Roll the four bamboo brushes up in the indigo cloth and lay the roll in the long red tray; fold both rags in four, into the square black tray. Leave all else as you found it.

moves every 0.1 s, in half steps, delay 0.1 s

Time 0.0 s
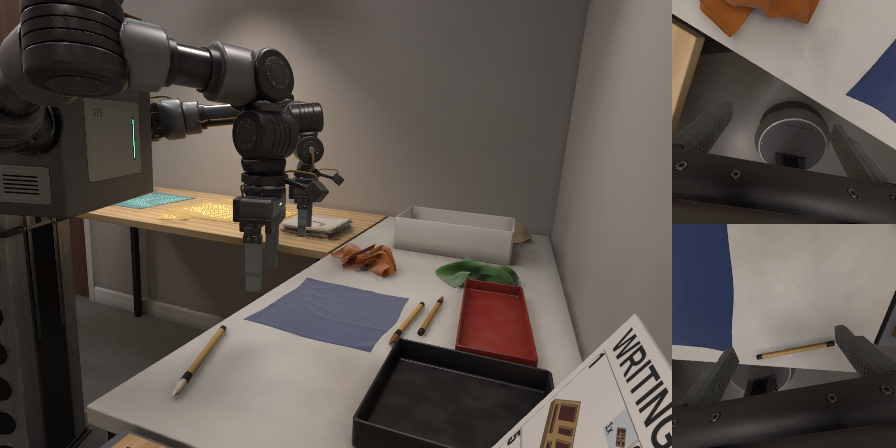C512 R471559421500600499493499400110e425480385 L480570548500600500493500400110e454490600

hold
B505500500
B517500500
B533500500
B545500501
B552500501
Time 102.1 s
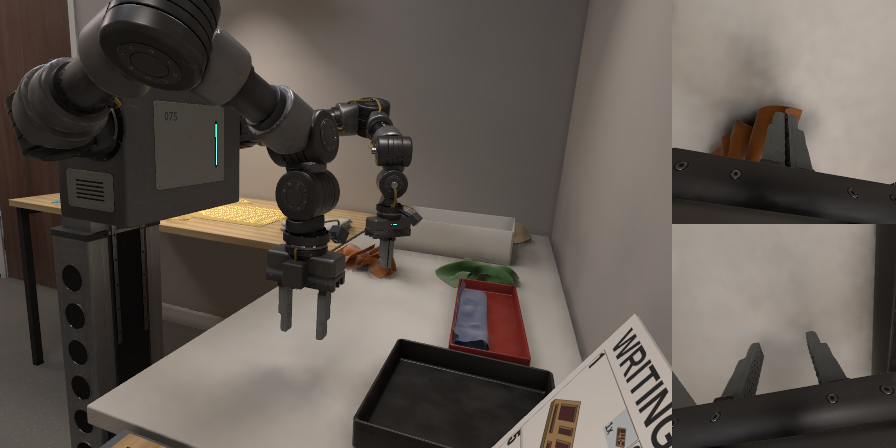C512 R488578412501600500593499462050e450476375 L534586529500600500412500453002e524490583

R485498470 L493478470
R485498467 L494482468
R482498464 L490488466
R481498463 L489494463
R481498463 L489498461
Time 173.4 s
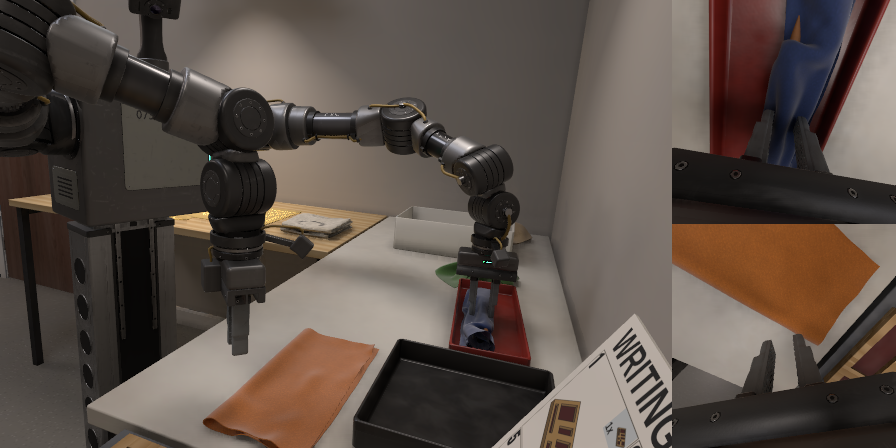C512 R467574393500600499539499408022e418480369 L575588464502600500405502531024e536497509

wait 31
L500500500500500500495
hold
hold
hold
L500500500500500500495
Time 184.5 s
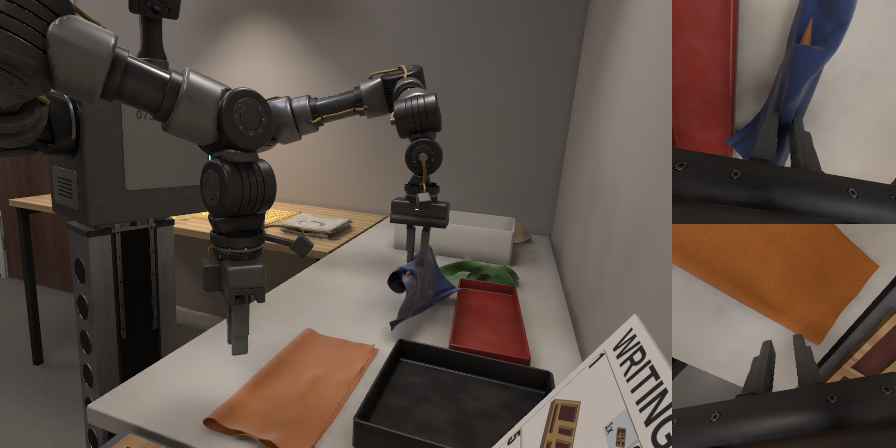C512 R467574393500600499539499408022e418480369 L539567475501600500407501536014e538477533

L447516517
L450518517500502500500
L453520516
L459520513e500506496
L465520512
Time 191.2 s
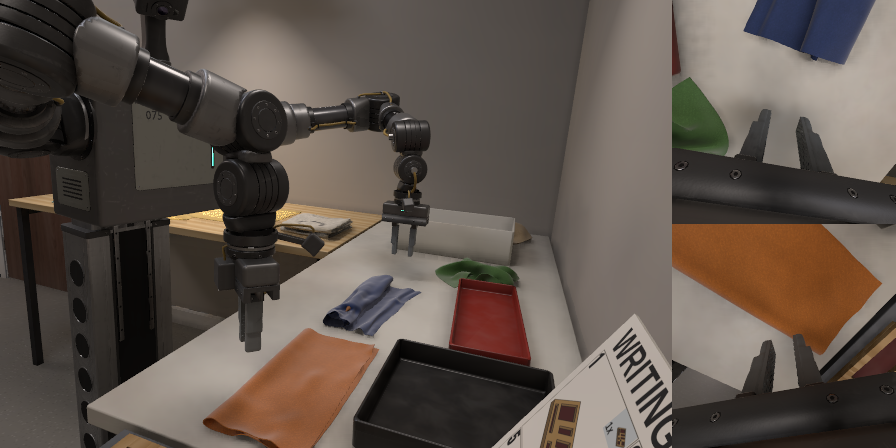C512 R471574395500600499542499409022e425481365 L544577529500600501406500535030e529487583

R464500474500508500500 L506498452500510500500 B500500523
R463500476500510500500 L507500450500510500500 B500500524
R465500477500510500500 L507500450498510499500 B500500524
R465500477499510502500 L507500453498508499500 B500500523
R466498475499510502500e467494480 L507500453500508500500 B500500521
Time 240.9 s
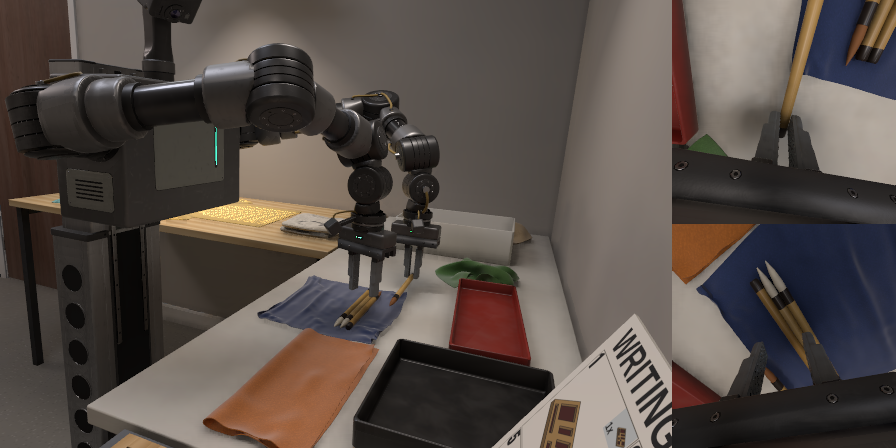C512 R515581467500600501429499570041e476487425 L547586511500600500407500538011e527489562

R500494488500532500500 L494498499
R500494488500532500500 L494498499
R500494488500534500500 L492498498
R502496489500536500497 L492498498
R502496489499536502507 L492498498498500499500
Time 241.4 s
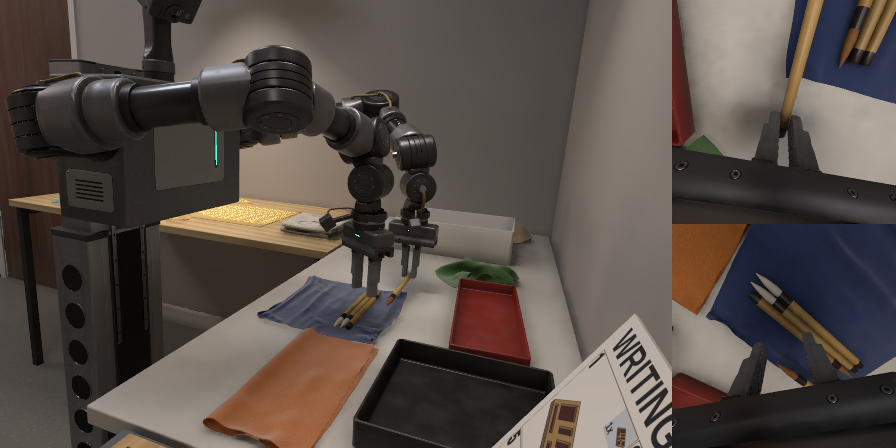C512 R516579465500600501454499589038e476488422 L546586510500600500407500538011e527489562

R502496489499538502500e498492496 L492498498
R499496490500538500500 L492500498
R499496490500538500500 L492498498499500502500
R502498489500536500500e499498495 L490498497
R503500490500536500503e498490499 L490498497
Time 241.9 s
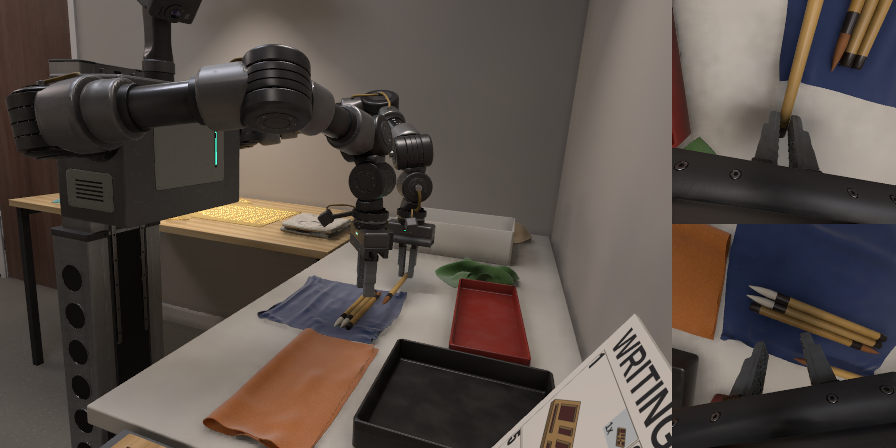C512 R516578462500600501487499599038e475488420 L543585509500600498407500538011e527489563

R502498492500536500500e498492496 L490500497
R500496493500536500494 L490500497
R501498491500536500500 L489500496
R502500492500534500493 L491500495
R504500493500532500500e499498497 L491500495
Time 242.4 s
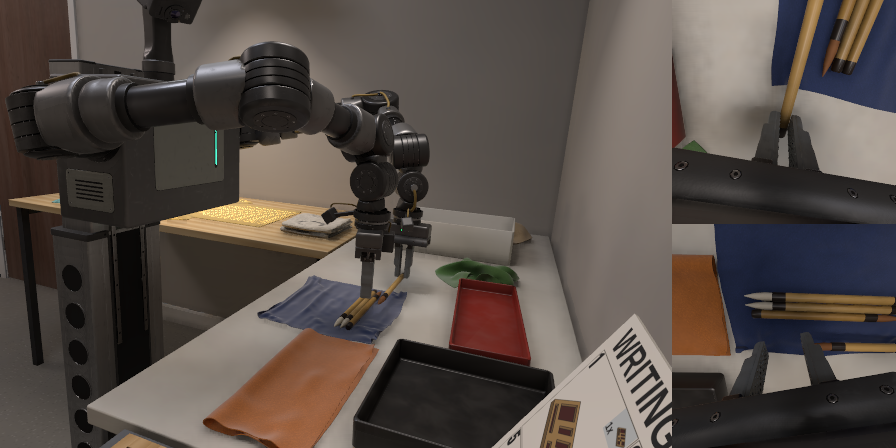C512 R517578459500600501522499598034e475488418 L541585508499600499407500538011e527489563

R501500494500532500500e499490502 L490500497
R501498494500534500500 L489500496
R502500492500534500500 L488500493
R502502492500536500500 L486498489
R502504492500536500503 L485500486
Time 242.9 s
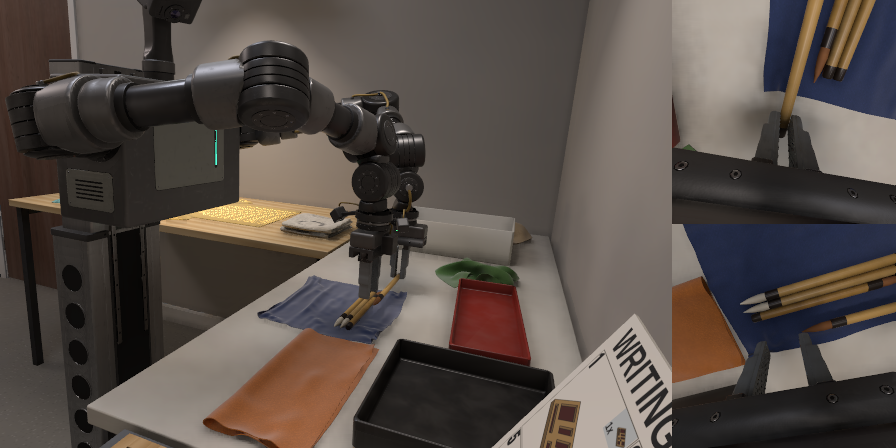C512 R518578457500600501549499587034e475488417 L538585507500600498407500538011e527489562

R503502495500536500500e501498503 L483500485
R503502495500536500500e500490504 L480500486
R503502495500538500497 L479500485
R502504492500540500500 L480502483
R505506491500540500500 L478502482
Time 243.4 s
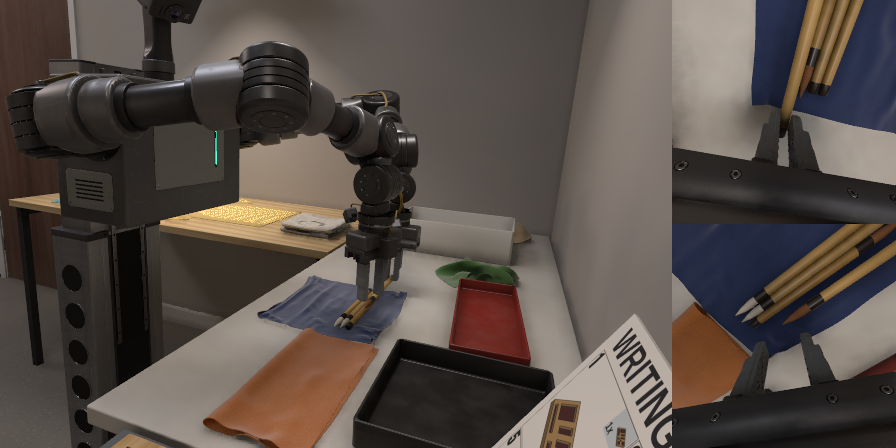C512 R519579456501600501576499565037e475488417 L533586503500600498407500538011e527489558

R504506493500538500494e502506501 L478500482
R504504493500538500500e501500503 L480500483
R503502495500538500500 L483500482e499494483
R503502495500538500500 L481502481
R504504493500536500500e501496503 L483502482
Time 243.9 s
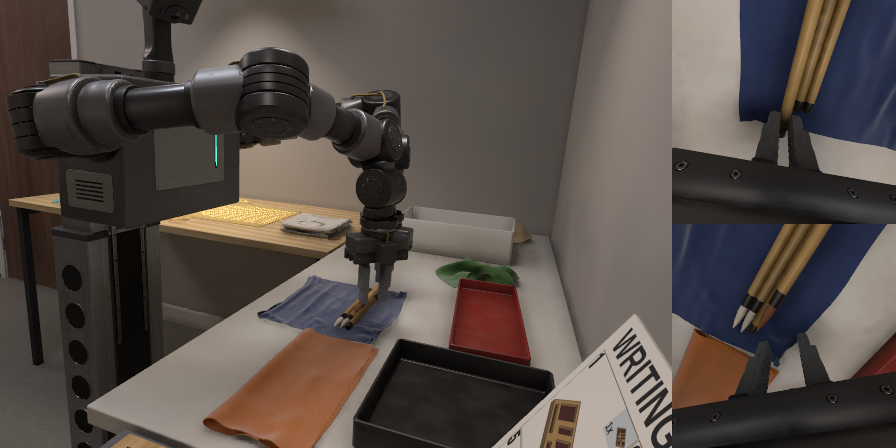C512 R520580454501600501594499535031e475490416 L528586498500600498407500538011e527489554

R504504493500536500503 L485502486
R503504495500536500500 L488500488
R503504495500534500500 L489502491
R504504493500532500494 L491502492
R504504493500532500500e501500503 L496502495
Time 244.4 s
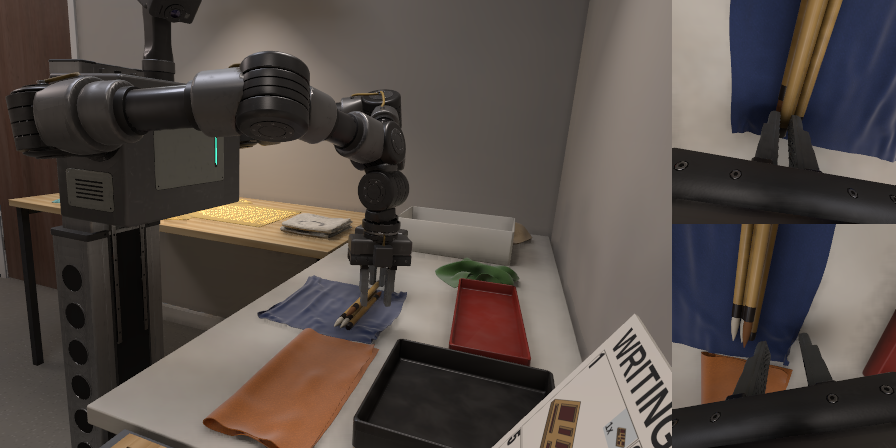C512 R521581452501600500600499504030e475491416 L525587495499600499407500538011e527490551

R503504495500532500496e500492504 L498502499
R502502497500528500500 L499504502
R502502497500526500500 L500506500
R503504495500524500500 L500506500
R502504497500522500500 L499506497
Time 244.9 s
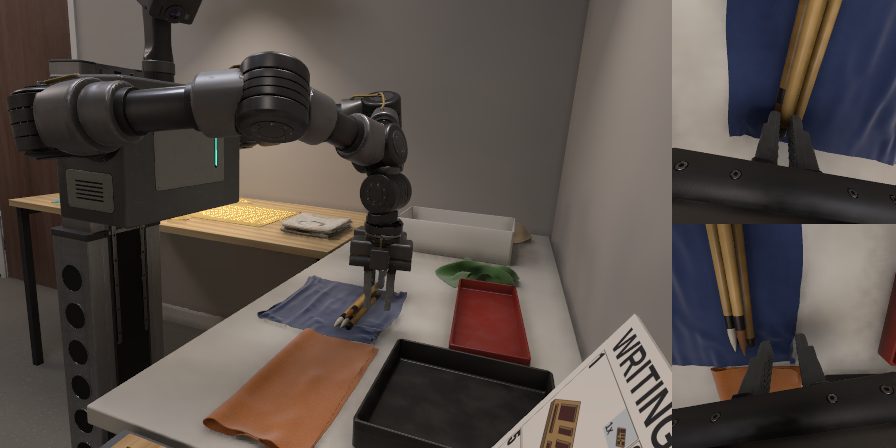C512 R522582450501600500598499478026e475492416 L525588495499600499407500538011e527491551

R501502498500520500500 L500506500
R501502498500518500503 L500506500
R502502497500516500500 L500504500
R502500497500514500500 L500504500
R501498498500508500496
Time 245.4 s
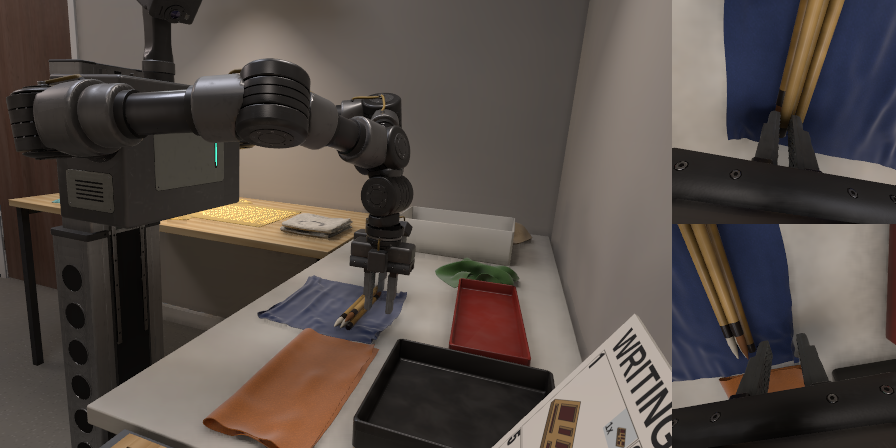C512 R522583450501600500593499463029e475493415 L525589495499600498407500538011e527492550

hold
hold
hold
L498500499
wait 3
R498502499 L500500500500500500505
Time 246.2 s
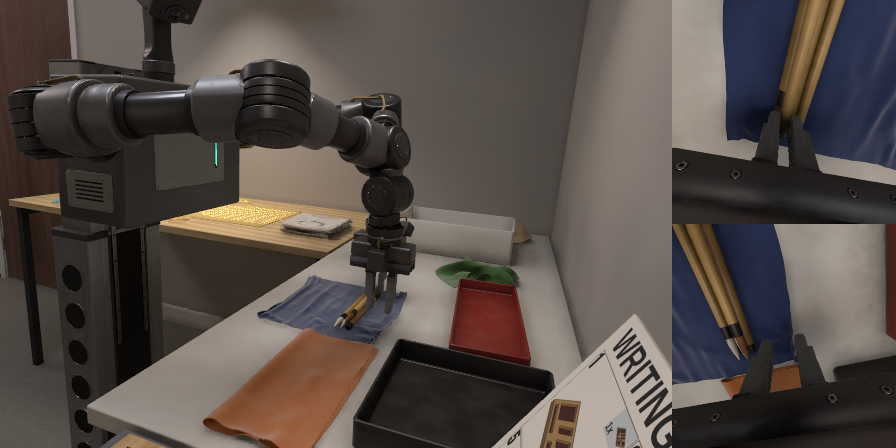C512 R522583450501600500592499462025e475493415 L525589495499600499407500538011e527492550

R498504499 L502500501500500500515
hold
R501504498 L502500501501500498504
R501504498
R501504498 L500498500502500501495
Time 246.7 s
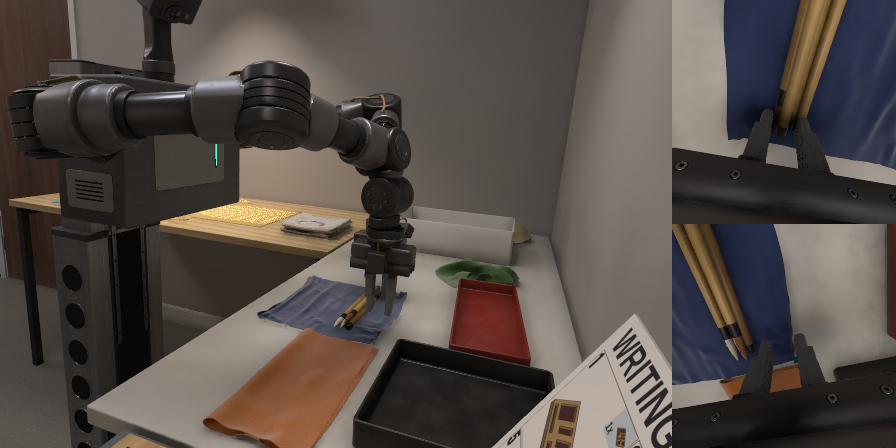C512 R522584449501600500592499462025e475494415 L525590495500600499407501538021e527492550

R501504498 L500492500502500501500
R498506499 L502486501501500498503
R498506499 L502482501501500498500
R499504497 L503480499
R501504498 L501480498
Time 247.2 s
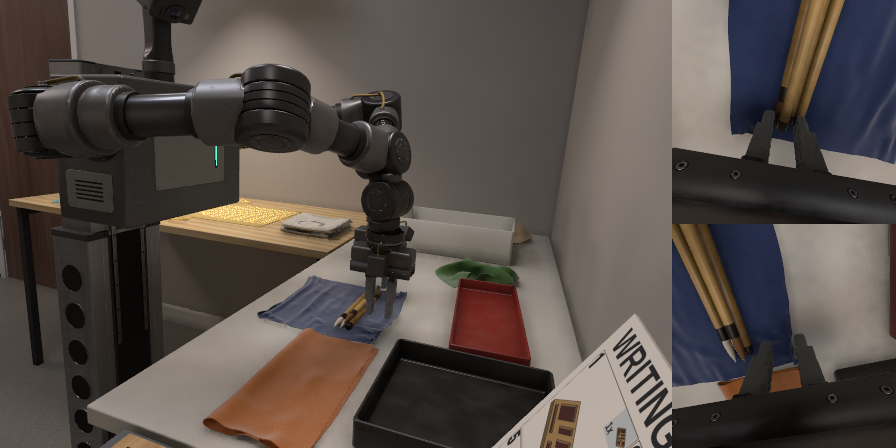C512 R522585449501600500592499462025e475495415 L526586495500600500407500538023e527489550

R501506498 L503484499
R501506498 L508492498
R499506497 L516498496500500500505
R500506496 L524500491
R502506497 L531500488
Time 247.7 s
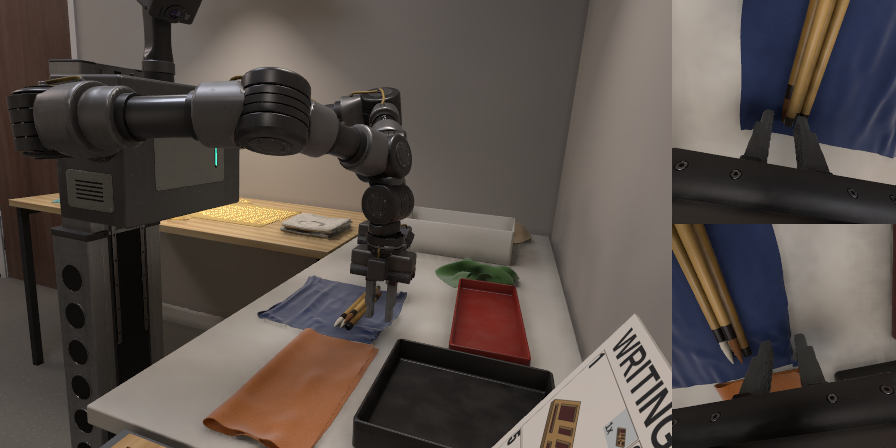C512 R522587448501600500592500462025e475496415 L529584494500600500407500538028e527488549

R501504498 L534500486500500500497
R500504500 L536500487
R501504498 L532500489
R501504498 L527502490
L521508492e498498485
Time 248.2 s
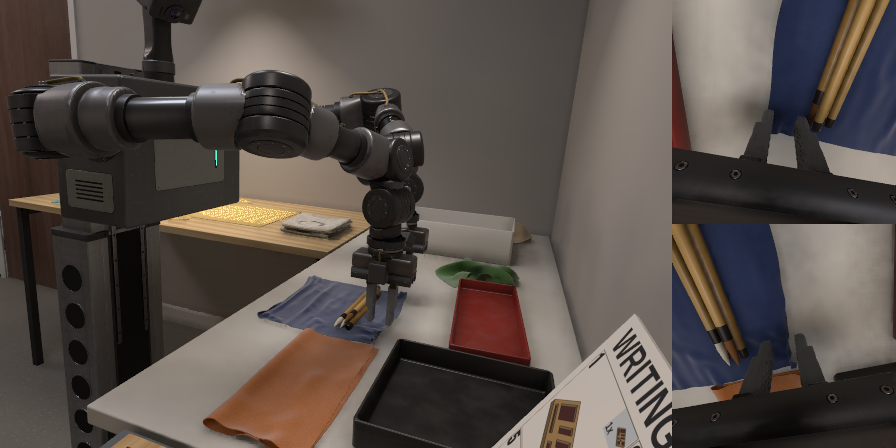C512 R523588448501600500592500462025e476497415 L537584491500600500407500538025e526489546

R498502499 L515514495e499504483
R498502499 L509516496
R501504498 L507516497
L504512498
R500500500
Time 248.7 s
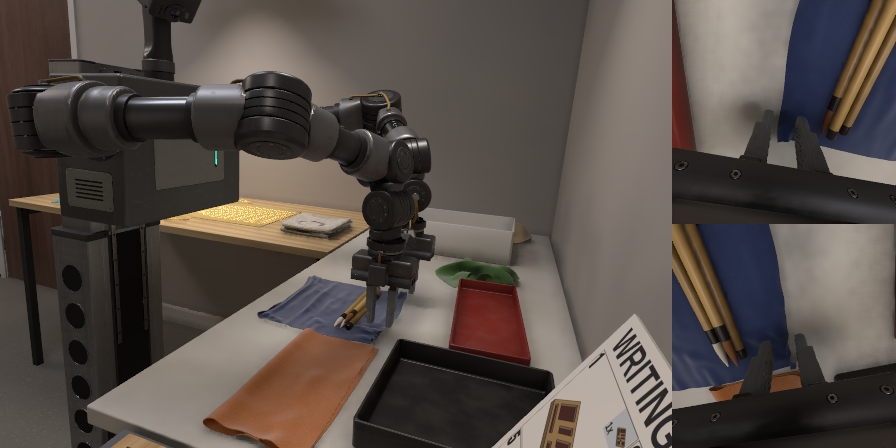C512 R523589447500600500592500462025e476497415 L540588490500600500407500538025e526491543

hold
hold
hold
hold
R500510500499500502500 L499510502502500501500
R501520498501500503500 L498520503503500502500
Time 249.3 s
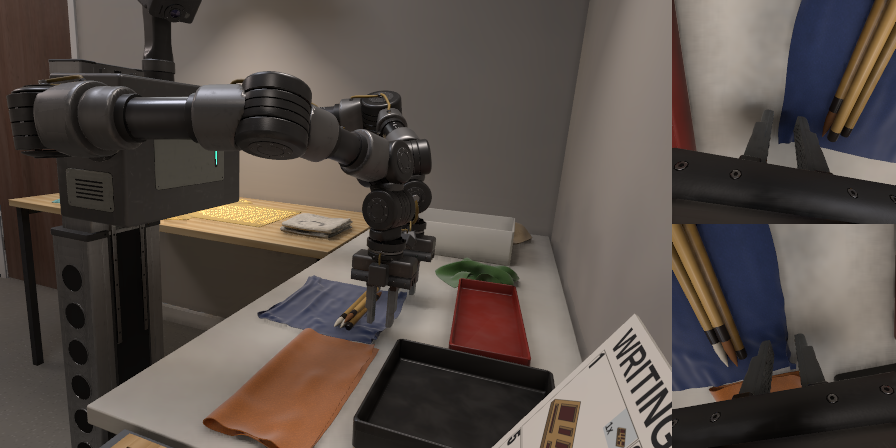C512 R523589447500600500592500462025e476498416 L540589490500600500407500538025e526491543

R503524499501500503500 L498524503502500504500
R503520499501500503500 L499522502
R500514500501500503500 L500514500501500503500
R498510499 L500508500
hold
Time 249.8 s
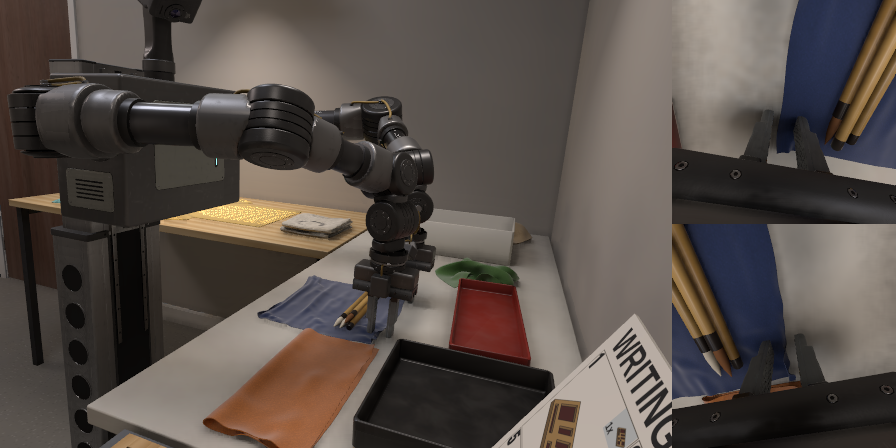C512 R523594447498600501592502462025e476501417 L540593490497600502407497538025e526495541

R500502500
hold
R500502500500500500496 L500502500500500500496
R499502502 L497500501
R497502501499500502495 L496500502502500501493
R495502501501500503500 L496500502
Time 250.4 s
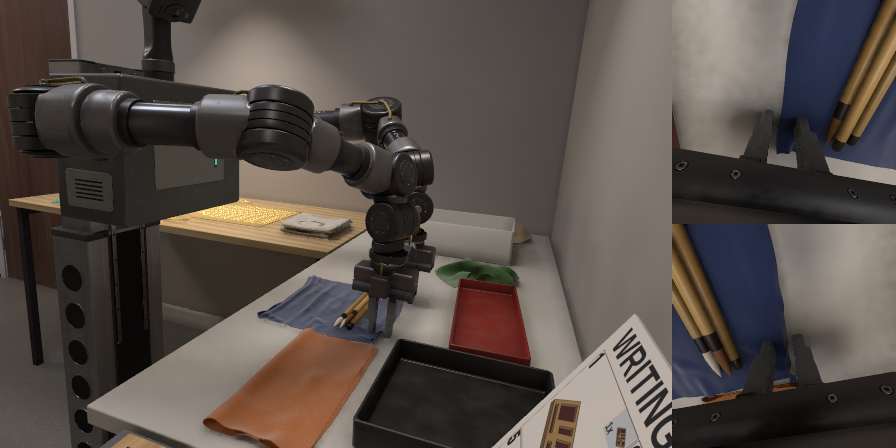C512 R523594447498600501592502462017e476501418 L539593490497600502407497538017e526495541

R495502501501500503496 L497500501501500503496
R495502501 L496500500
R495502501502500501497 L495500501501500503496
R493502503501500503500
R496504502502500504497 L496500502501500503497
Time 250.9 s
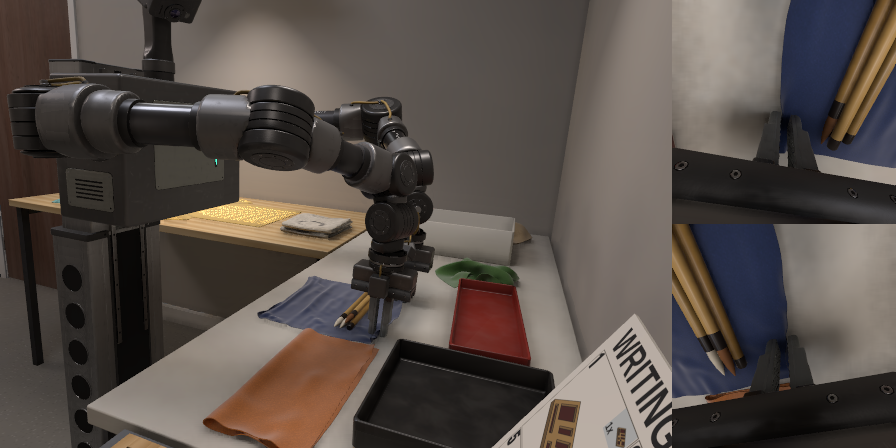C512 R522594448496600501592504462011e476501417 L538593491495600503408495538010e526495541

R496502502501500505500 L496500502502500504500
R496502502501500505500 L496500502502500504503
L497500501
hold
hold
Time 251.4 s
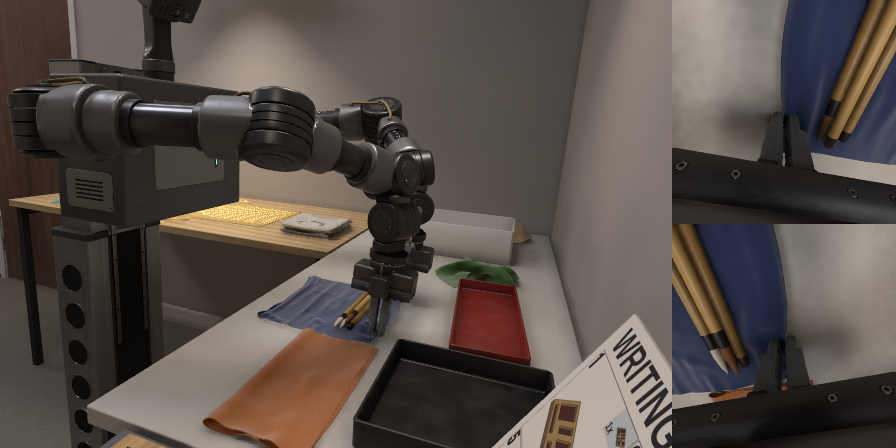C512 R522594448493600502592507462007e477502419 L538593491493600504408492538005e526495541

R496502502502500501495 L500500500500500500495
hold
hold
hold
hold
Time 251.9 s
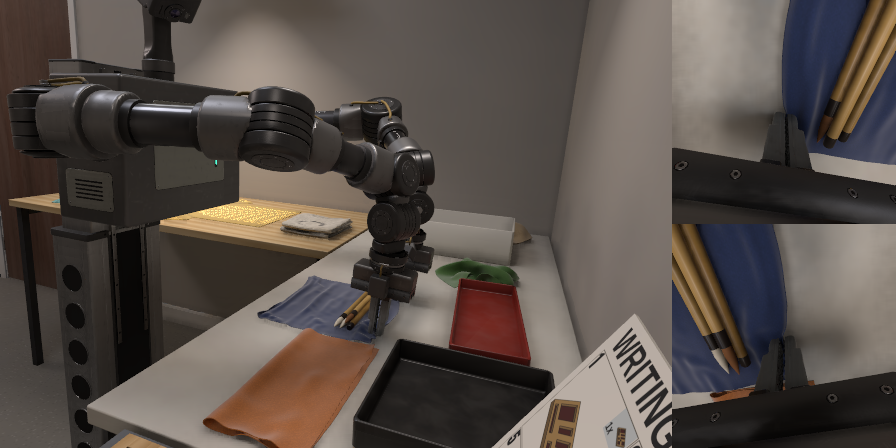C512 R521594448493600503592508462002e476502418 L538593491493600504408492538001e526495541

R501504498
hold
hold
L500500500
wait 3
R498496499498500496500 L500492500499500497500
R497488498495500492500 L499484502497500493500
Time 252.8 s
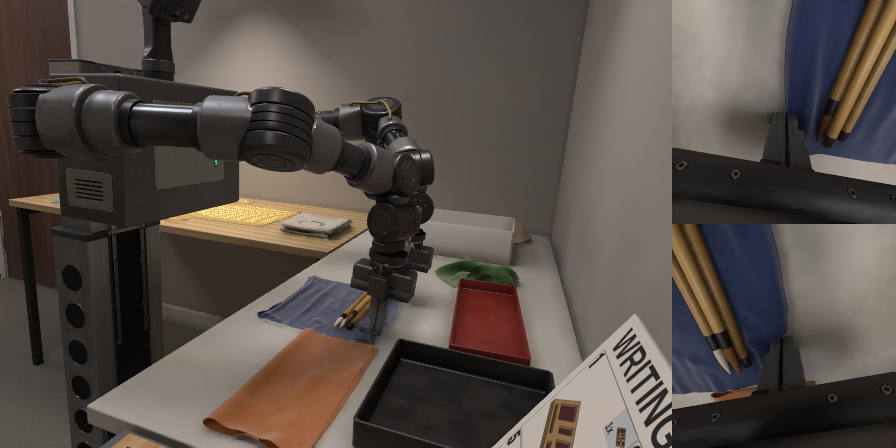C512 R521594449493600502592507462002e476502418 L538593491494600504408493538001e526495541

R494480499495500490500 L497480501495500490500
R492476502496500488500 L495476501496500488500
R489476503494498487500 L492476505495500485500
R487476502493498484500 L490478505493500484500
R485476502494500482500e492474479 L487480506493500484500
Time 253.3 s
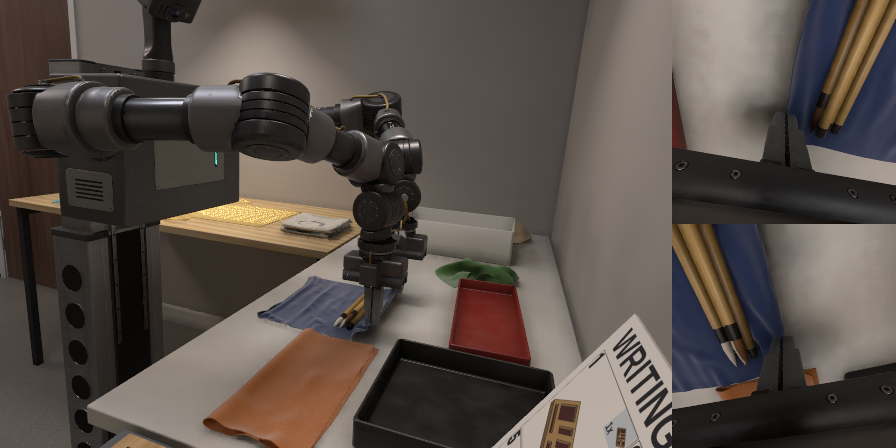C512 R519588449505600497593494462002e475497412 L536587492505600499408506538001e527490547

R482478506492500481500 L484480507492500481500
R480480506492500481500 L480480509492500481500
R479484508492500481500 L479482508492500481500
R479486508492500481500 L479486508492500481500e498484511
R478490510491500480500e500474512 L478490510492500479500e498488503
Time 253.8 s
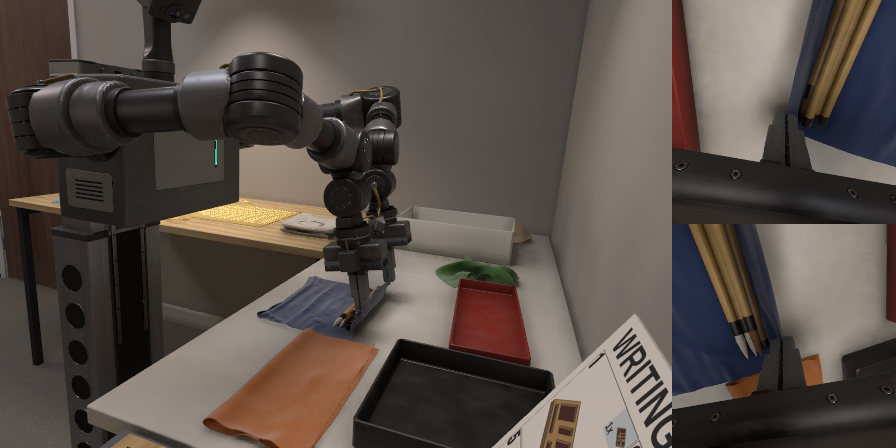C512 R514583451522597491590476463002e473491408 L531582494522597492410524537001e526486552

R478496510491500480500e502468524 L478496510492500479500e500496500
R478500510491500480500e504478528 L478500510491500480500e500500493
R480502509491500480500e506488529 L479504508492500481500
R481506508491500480500e508490537 L481506508492500481500
R482510506492500481500e507484546 L484508507492500481500
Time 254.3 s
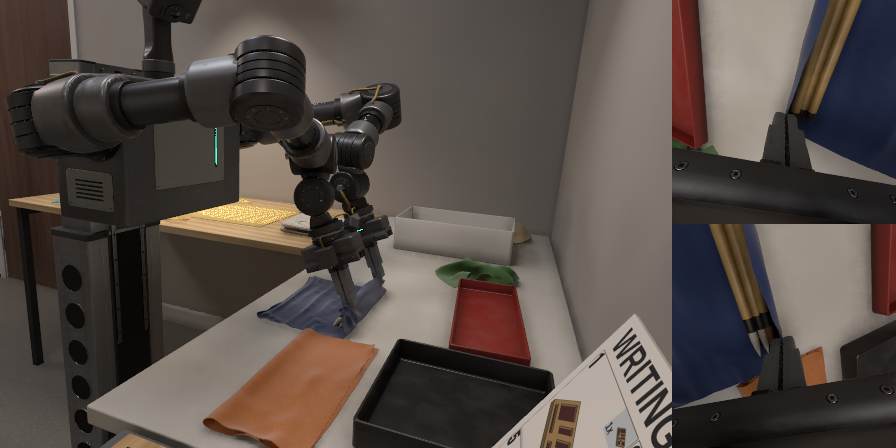C512 R509583453540590483584457466002e474486416 L526582496539591484416542534001e526486550

R485510505491500483500e508490545 L487510506492500481500
R488510504492500486500e508504540 L487512506496500484500
R489510503494500487500 L488512504497500486500
R492512502495500490500 L492512502497500489500
R493510503497500493500 L492510502497500493500
